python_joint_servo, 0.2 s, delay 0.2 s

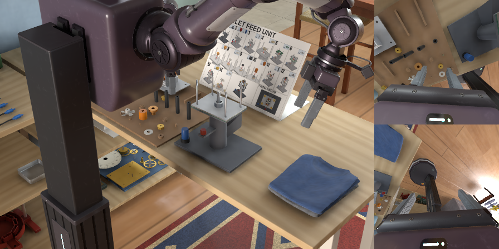R joints 0 135 -17 115 -76 51 153, 264 -440 1210, -36 17 -92, -73 -67 16, 110. L joints 81 45 -110 90 -63 -7 105, 471 243 923, 1 0 -100, -49 -87 -1, 50. Torso joints 878. Base. Camera -706 -1050 1914, 58 60 -55, 71 -70 -1
right.servo_j([0.004, 2.353, -0.301, 2.000, -1.333, 0.890, 2.665])
right.gripper.move(0.110)
left.servo_j([1.410, 0.792, -1.927, 1.578, -1.095, -0.123, 1.832])
left.gripper.move(0.050)
torso.move(0.878)
base.move(0.000, 0.000, 0.000)

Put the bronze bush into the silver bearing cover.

right.servo_j([-0.044, 2.353, -0.265, 1.976, -1.330, 0.898, 2.674])
left.servo_j([1.405, 0.771, -1.928, 1.536, -1.092, -0.105, 1.815])
base.move(-0.054, -0.012, -0.015)
